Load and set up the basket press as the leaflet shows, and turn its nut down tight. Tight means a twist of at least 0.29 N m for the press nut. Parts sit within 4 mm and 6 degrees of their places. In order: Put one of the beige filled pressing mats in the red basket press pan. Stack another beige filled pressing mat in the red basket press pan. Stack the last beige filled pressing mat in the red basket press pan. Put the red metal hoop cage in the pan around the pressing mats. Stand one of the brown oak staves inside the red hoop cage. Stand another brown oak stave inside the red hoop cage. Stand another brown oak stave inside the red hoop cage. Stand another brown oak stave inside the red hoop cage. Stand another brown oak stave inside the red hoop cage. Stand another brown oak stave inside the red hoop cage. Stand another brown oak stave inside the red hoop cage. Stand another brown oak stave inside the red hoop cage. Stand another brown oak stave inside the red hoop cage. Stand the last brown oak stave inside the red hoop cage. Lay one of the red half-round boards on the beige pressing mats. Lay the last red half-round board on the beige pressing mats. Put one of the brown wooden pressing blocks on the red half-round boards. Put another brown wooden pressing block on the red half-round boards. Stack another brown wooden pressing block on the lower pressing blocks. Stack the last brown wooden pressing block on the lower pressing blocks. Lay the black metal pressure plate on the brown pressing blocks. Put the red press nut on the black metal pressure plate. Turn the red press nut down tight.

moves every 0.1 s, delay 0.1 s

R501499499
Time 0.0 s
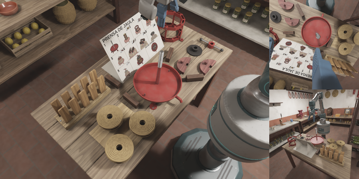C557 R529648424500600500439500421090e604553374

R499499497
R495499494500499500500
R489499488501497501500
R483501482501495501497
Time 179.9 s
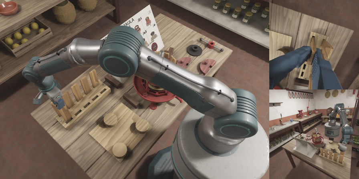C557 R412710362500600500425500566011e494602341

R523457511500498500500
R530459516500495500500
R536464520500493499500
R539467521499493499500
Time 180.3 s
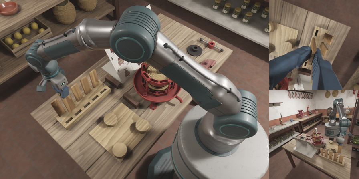C557 R422693368499600501421499562011e503588342

R540471523500492499500
R541473524500491499500
R543477524500491499500
R544480524500491500500
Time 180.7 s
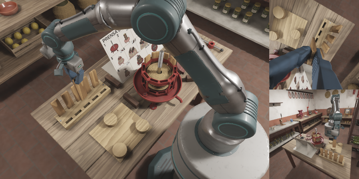C557 R439682378500600500414500552011e516575345

R545481524500490500500
R545481523500489499500
R545483524500489499500
R544484525500490499500
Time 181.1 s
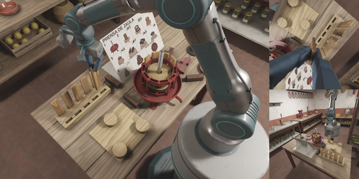C557 R457674388499600500408499538011e530566347

R544485525500490499500
R544487525500490499500
R544489525501491499500
R545491525501492499500
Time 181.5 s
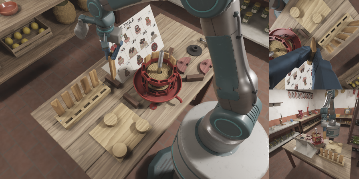C557 R476669399499600500403499524011e542560348

R545494525500492499500
R545497525500492499500
R545501525500494499500
R544505524500495500500
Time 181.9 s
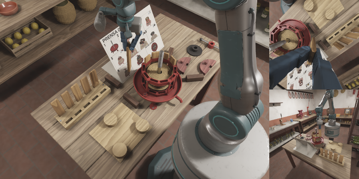C557 R494667410500600500401500512011e551557350

R538510520
R531513515501499499500
R520513509
R510512504
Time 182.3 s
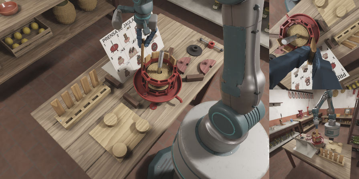C557 R509672418500600500400500509011e557556353

R503507500
hold
hold
hold
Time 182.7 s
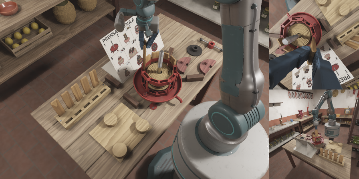C557 R511675419500600500400500509011e556557355

hold
hold
hold
R499499498
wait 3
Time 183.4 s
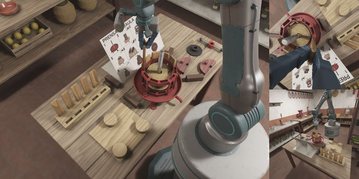C557 R510675419500600500400500509011e556557355

R501501499
R501503500
R500505500
R500506499
R500509499
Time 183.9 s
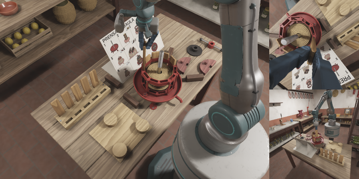C557 R510677419500600500400500509011e556558356

R500511499
R500515499
R500519499
R501523499
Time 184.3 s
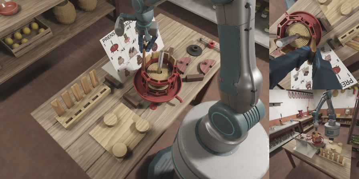C557 R510682419500600500400500509011e554559358

R501526499
R501526499
R501524499
R501520499
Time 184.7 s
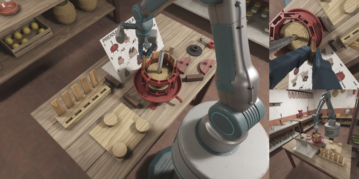C557 R510693419500600500400500509011e550563363

R501516500
R501512499
R501509499
R501508499
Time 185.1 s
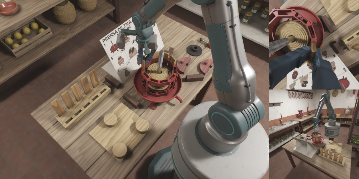C557 R510701419500600500400500509011e548566367

R500508499
R500508499
R500508499
R501508500
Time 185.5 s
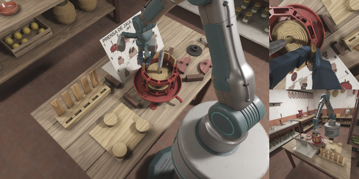C557 R510705419500600500400500509011e546568369

R501506500
R500504500
R500502500
hold
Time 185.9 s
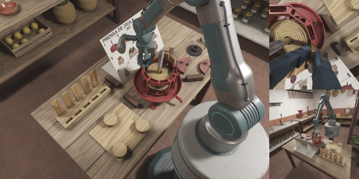C557 R510708419500600500400500509011e545569371

hold
R500499500500500500515
hold
hold
hold
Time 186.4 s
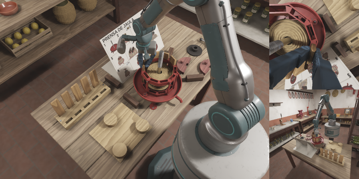C557 R510709420500600500400500509018e545570371

hold
hold
hold
hold
R499493499
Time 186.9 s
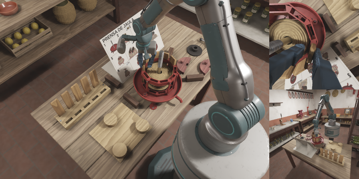C557 R510709420500600500400500509026e545570371

R498486499
R497477499
R492472499
R476475499500503500500
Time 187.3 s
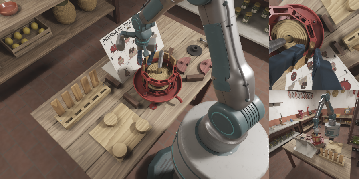C557 R509702420500600500400500509026e546567369

R459482499500507500500
R449492498500511500500
R447499497500514500500
R448504497500516501500
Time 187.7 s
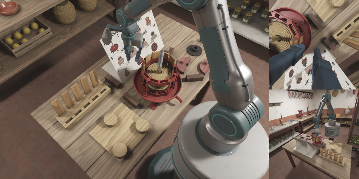C557 R491696419501600500402501521026e541568366

R448507498500517501500
R448509498500518501500
R448510498501518501500
R449513499501517501500
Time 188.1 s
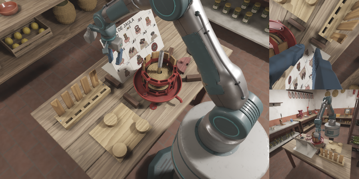C557 R469700419501600499411501545026e528577368

R450516499500516501500
R452520500500513501500
R456524501501510501500
R469529501
